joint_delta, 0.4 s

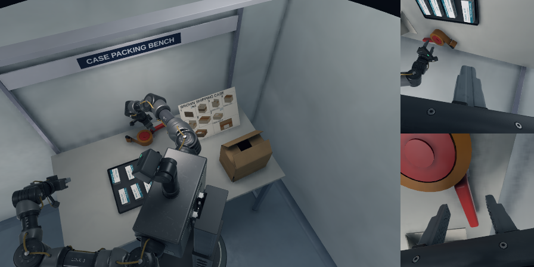R joints 75 44 -126 50 -63 7 -127, 469 -613 79, -22 -26 -94, 77 -63 0, 55. L joints 93 18 -92 75 -54 25 90, 619 2 380, -1 -66 -75, 90 31 -29, 0. Torso joints 855. Base. Camera -155 349 1649, 15 -53 -83, -96 -29 2

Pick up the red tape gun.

R416434481368543544485500 L500500500499500501499500 B500500500
